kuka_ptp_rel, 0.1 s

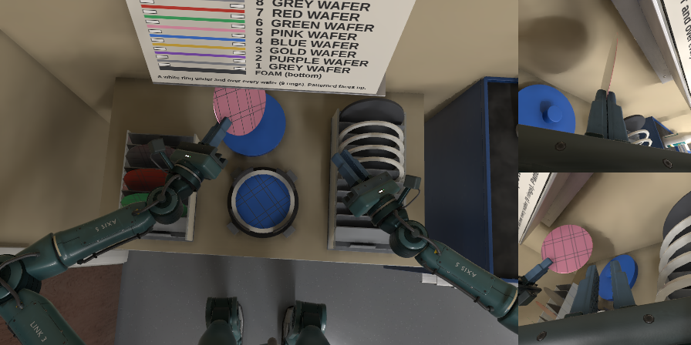R joints 52 62 -76 121 -13 -20 -65, 513 -130 1032, 78 60 -20, 43 -73 -53, 16. L joints 64 54 -84 115 -8 -34 -55, 567 119 1051, 86 -46 -22, -22 -72 65, 0. Torso joints 447. Base. Camera 309 29 1957, 17 1 -98, 6 -100 0

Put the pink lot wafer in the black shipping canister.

R: PTP_REL {A1 3.53, A2 2.98, A3 -1.96, A4 -3.77, A5 -2.08, A6 10.53, A7 -3.04}
L: PTP_REL {A1 -2.12, A2 -4.45, A3 1.59, A4 3.15, A5 0.83, A6 -12.12, A7 3.60}
